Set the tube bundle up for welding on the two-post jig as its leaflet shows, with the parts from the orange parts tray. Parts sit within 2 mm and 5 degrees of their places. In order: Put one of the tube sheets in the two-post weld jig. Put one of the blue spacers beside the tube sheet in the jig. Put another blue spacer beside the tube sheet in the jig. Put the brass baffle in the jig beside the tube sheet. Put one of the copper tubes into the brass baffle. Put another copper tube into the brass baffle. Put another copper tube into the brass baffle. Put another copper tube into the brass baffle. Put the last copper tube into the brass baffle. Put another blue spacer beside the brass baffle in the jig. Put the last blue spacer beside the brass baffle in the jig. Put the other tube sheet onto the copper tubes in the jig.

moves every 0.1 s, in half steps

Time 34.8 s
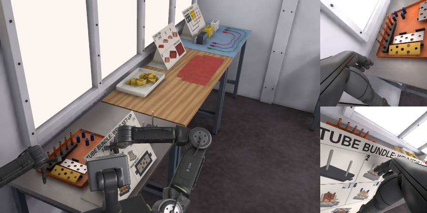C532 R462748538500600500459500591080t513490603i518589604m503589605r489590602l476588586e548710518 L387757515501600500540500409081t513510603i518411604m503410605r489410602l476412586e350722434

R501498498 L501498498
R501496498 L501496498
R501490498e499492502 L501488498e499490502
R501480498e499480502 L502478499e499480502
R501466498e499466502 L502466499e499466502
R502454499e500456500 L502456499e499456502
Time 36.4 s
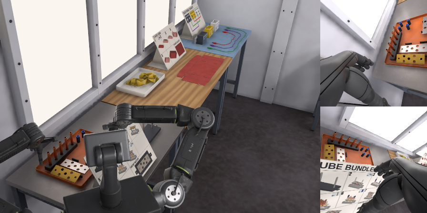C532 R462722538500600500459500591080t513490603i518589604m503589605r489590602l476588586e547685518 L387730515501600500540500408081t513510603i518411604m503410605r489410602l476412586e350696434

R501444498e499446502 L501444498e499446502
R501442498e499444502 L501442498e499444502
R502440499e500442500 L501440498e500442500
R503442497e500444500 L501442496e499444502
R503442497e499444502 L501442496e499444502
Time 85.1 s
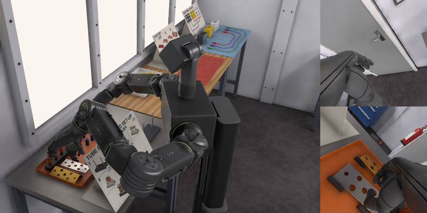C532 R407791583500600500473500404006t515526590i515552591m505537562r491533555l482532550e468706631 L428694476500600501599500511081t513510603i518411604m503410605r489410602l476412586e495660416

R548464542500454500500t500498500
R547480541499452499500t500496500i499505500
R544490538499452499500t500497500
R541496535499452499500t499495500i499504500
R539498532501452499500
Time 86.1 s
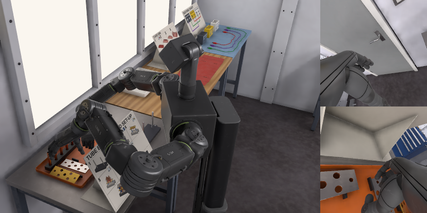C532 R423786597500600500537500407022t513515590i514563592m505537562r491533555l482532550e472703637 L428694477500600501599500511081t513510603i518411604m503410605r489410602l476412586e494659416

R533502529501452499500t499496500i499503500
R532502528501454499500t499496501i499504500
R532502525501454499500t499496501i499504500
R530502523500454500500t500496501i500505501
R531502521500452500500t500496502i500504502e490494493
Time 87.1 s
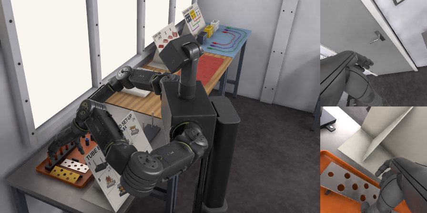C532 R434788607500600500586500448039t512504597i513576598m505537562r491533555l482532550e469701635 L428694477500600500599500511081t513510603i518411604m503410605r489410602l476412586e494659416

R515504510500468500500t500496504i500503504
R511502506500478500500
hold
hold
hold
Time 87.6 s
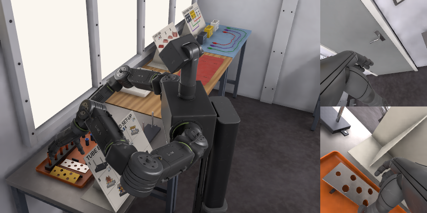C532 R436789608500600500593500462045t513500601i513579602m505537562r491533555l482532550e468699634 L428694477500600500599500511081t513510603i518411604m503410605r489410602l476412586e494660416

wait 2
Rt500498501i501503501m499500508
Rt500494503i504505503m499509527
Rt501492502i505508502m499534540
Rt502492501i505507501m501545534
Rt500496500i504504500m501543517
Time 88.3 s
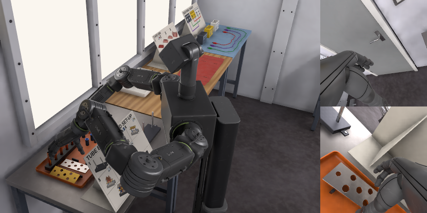C532 R436789608500600500593500462070t513492603i517587604m504563602r491533555l482532550e468699634 L428694477500600500599500511081t513510603i518411604m503410605r489410602l476412586e494660416

Rt499497500i503502500m501526503
Rm500512499
Rm500505499
hold
R503500500t500502501i500495501m500497500
R503504500t500505501i500492501m500495500
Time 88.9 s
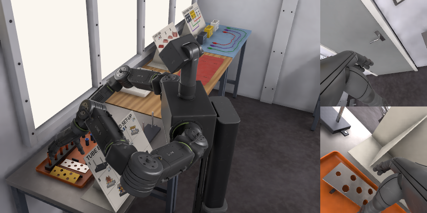C532 R436789608500600500593500462080t512490603i520588605m505589605r491533555l482532550e468699634 L428694477500600501599500511081t513510603i518411604m503410605r489410602l476412586e494660416

R504508502t500507501i500491501m500492500
R506516500t500512501m500489500
R507522502i500495500m500495500
R508526503i500496500m500495500
R507526504t500498500
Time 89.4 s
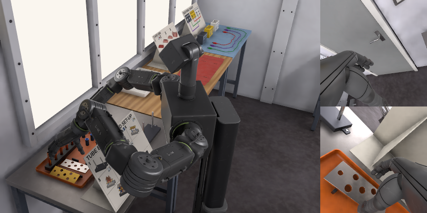C532 R437792609500600500593500462062t512503605i520577605m505578605r491533555l482532550e467701633 L428694476500600501599500511081t513510603i518411604m503410605r489410602l476412586e494660416

R507522502t501512500i499491500m500489499r500501498l501501498
R504516502t500500499i499500500m500499500r500501500l501500500
Rt501512499i499495500m500495500r500500499l500500499
Rt500495499i500504500m500504501r500500501l500500501
hold
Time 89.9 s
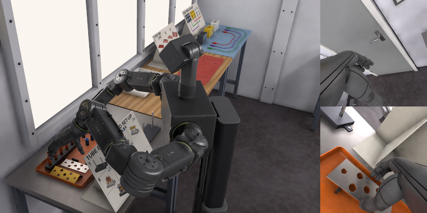C532 R437796609500600500593500462050t513510605i519572606m505572605r491534555l482533549e467703632 L428694476500600501599500511081t513510603i518411604m503410605r489410602l476412586e494660416

Ri501503500
hold
hold
R501500499
R501504499
R503510497
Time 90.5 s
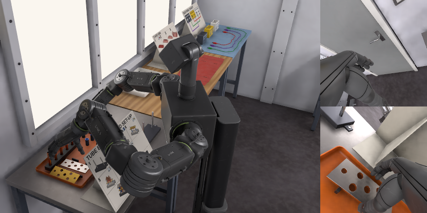C532 R437796609500600500593500462059t513504605i520575606m505575606r491534555l482533550e467704632 L428694477500600501599500511081t513510603i518411604m503410605r489410602l476412586e494660416

R501514499
R501516499
R501516499
R501514499
R503510500
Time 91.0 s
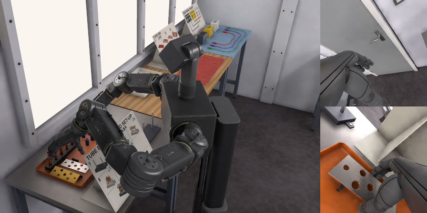C532 R437799609500600500593500462058t513504605i520575606m505574605r491534555l482533550e467706630 L428694476500600501599500511081t513510603i518411604m503410605r489410602l476412586e494660416

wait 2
Rm500503500
Rm501504500
hold
Rm501505500
Rm500505500
R503502500m500506501
R501502501
R500502500m500506501
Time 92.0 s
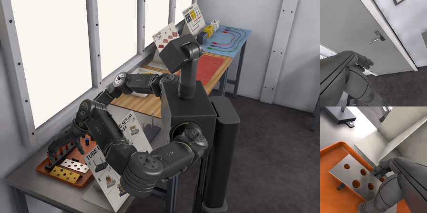C532 R437799609501600499593499462059t513503605i520575606m505574605r491534555l482533550e466706630 L428694476500600500599500511081t513510603i518411604m503410605r489410602l476412586e495660416

R500502500m500506500
R500502500
hold
R503502500
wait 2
Rt500504500i500501500m500496500
Rm500495500
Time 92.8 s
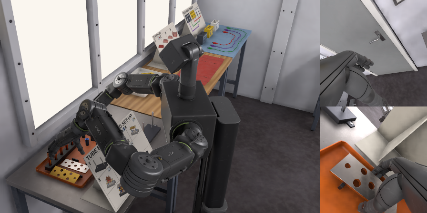C532 R436800609501600499593499462058t513505605i520576606m505575605r491534555l482533550e466707629 L428694476500600501599500511081t513510603i518411604m503410605r489410602l476412586e495660416

Rt500505500m500499500
Rt500504500m500501500
Rt500504500i500501500
Rt500504500m500502500
Rt500504500
Ri499498500m500497500
Rt500511499i499494501m500493500r500500498l500500498
Rt501519497i499490500m500489499
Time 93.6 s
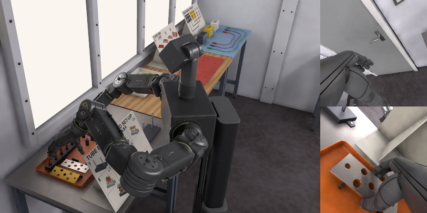C532 R436800609500600500593500462050t513511605i520574606m505573605r491534554l482533549e466707629 L428694477500600500599500511081t513510603i518411604m503410605r489410602l476412586e495660416

Rt501521496i500491500r500500497l501500498
Rt501521496i500492499m500488498l501500498
Rt501521496i500491500m500487498r500500498
Rr500500498l500500498
Rr500500498l500500498
hold
Rr500500498l500500498
R503496500
R500492500
R500486500r500501498l500501499
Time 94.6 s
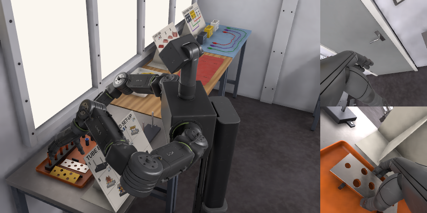C532 R436800609500600500593500462049t513512605i520573606m505573605r492534549l482533544e466707629 L428694476500600501599500511081t513510603i518411604m503410605r489410602l476412586e495660416

R500480500
R500476500
R500476500e497482503
R500474500
R500474500
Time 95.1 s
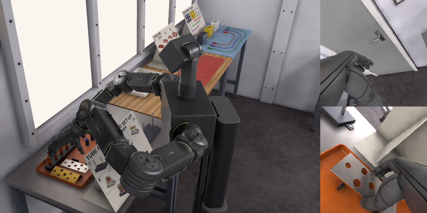C532 R436796610500600500593500462049t513512605i520573606m506573605r492535548l482534543e466704631 L428694477500600500599500511081t513510603i518411604m503410605r489410602l476412586e495659416

R500478500
R501484499
hold
hold
hold
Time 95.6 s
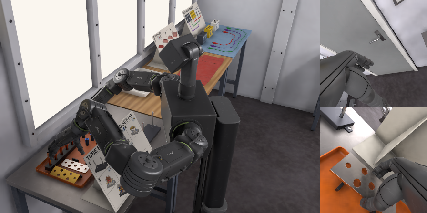C532 R436794610500600500593500462049t513512605i520573606m506573605r492535548l482534543e467702632 L428694477500600500599500511081t513510603i518411604m503410605r489410602l476412586e495659416

hold
R504480504500504500500
R505464511500508500500
R508438526500514500500
R512424536500518500500
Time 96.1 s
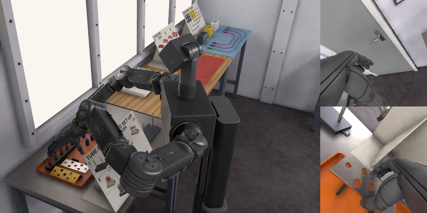C532 R436788612500600500591500458049t513512605i520573606m506573605r492535548l482534543e469700635 L428694477500600501599500511081t513510603i518411604m503410605r489410602l476412586e495659416

R516424543500528500500
R517436544500534500500
R520448547501540499500e544472541
R517456547501542499500
R520460550499544499500
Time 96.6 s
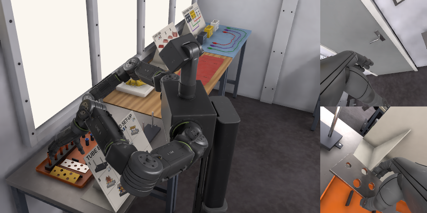C532 R439777622500600500578500437049t513512605i520573606m506573605r492535548l482534543e478693644 L428694477500600501599500511081t513510603i518411604m503410605r489410602l476412586e494659416

R521464549500542500500
R523466550500542500500
R521466552500542500500
R521468552500544500500
R523470550500544500500
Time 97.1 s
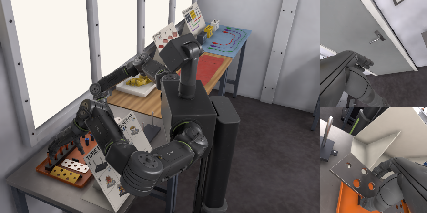C532 R443771632500600500556500417049t513512605i520573606m506573605r492535548l482534543e490690651 L428694477500600500599500511081t513510603i518411604m503410605r489410602l476412586e494659416

R521474549500542500500
R520476547500542500500
R521478546500542500500
R521480546500542500500
R521482543500542500500
